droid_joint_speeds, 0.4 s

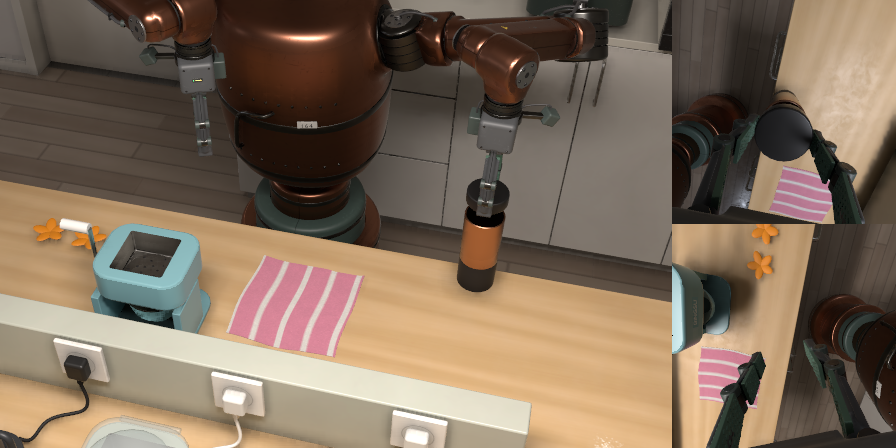R joints 137 56 -103 93 -50 86 -58, 501 -60 248, 0 0 -100, -91 -42 0, 60. L joints 92 101 -56 109 115 -108 -56, 500 475 226, 0 0 -100, 100 -3 0, 74. Torso joints 277. Camera 1772 514 1299, -71 -18 -68, -25 97 1

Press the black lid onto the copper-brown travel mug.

[0.00, 0.00, 0.00, 0.00, 0.00, 0.00, 0.00, 0.57, -0.12, 0.04, -0.04, 0.10, -0.04, 0.16, -0.01, 0.55, 0.000]
